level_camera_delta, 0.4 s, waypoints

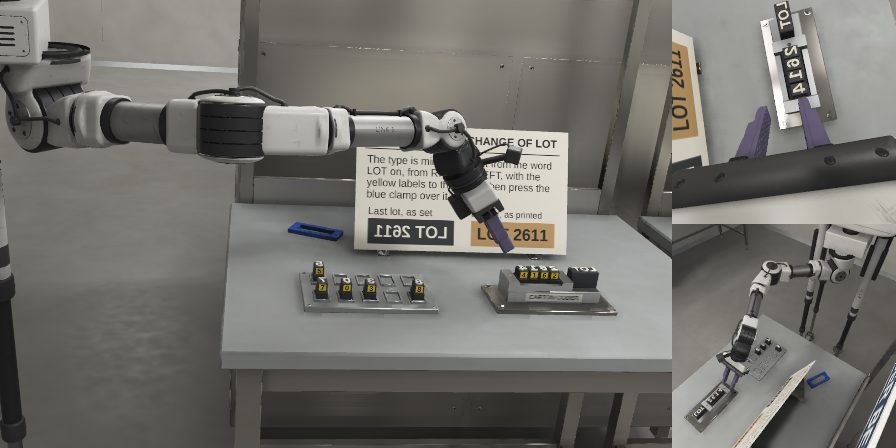R 316 468 1250, 57 82 5, 10 0 -99, 34. Base. Camera 571, 2 34 94, 100 -7 0

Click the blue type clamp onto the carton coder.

R413512545500501500508
